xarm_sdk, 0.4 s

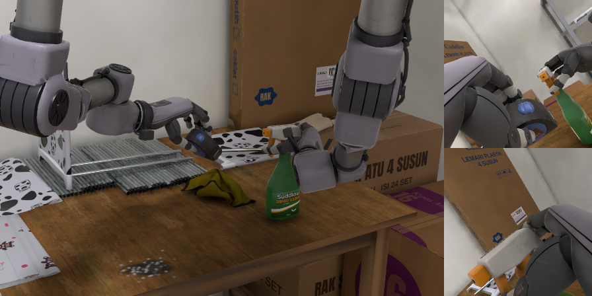R 566 -4 187, 61 75 -25, 79 -56 25, 76, tips 15 2 124, 25 94 125, 5 92 125, -14 88 122, -37 88 109. L 451 155 215, 48 -42 -77, -61 48 -63, 26, tips 15 -23 124, 22 -64 125, 5 -64 125, -12 -63 121, -31 -61 110. Base. Camera -804 -199 655, 92 22 -33, 24 -97 1
right.set_servo_cartesian([566.4, -4.1, 186.9, 136.0, -69.3, 97.1])
right.set_gripper_position(672)
right.move_thumb(14.8, 2.4, 124.5)
right.move_index(24.9, 94.3, 124.6)
right.move_middle(5.0, 92.2, 124.7)
right.move_ring(-14.5, 88.4, 121.6)
right.move_little(-36.7, 88.3, 109.2)
left.set_servo_cartesian([451.4, 154.6, 214.7, -140.8, -1.4, -129.4])
left.set_gripper_position(228)
left.move_thumb(15.4, -23.2, 124.1)
left.move_index(22.0, -64.1, 124.9)
left.move_middle(5.0, -63.9, 125.0)
left.move_ring(-12.2, -62.9, 121.0)
left.move_little(-31.1, -61.4, 109.7)
base.move(0.0, 0.0, 0.0)

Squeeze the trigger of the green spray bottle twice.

right.set_servo_cartesian([566.8, -4.8, 187.0, 135.8, -69.0, 97.3])
right.set_gripper_position(689)
right.move_thumb(11.9, 2.8, 124.3)
right.move_index(25.0, 98.0, 125.5)
right.move_middle(5.0, 97.5, 124.6)
right.move_ring(-15.6, 95.5, 121.6)
right.move_little(-38.0, 94.7, 106.9)
left.set_servo_cartesian([488.8, 203.8, 187.4, -153.9, -2.5, -121.6])
left.set_gripper_position(99)
left.move_thumb(19.9, -62.2, 108.1)
left.move_index(20.1, -41.6, 115.9)
left.move_middle(5.0, -54.3, 121.5)
left.move_ring(-11.3, -57.0, 119.7)
left.move_little(-31.2, -61.9, 109.7)
base.move(0.1, -0.3, 0.0)
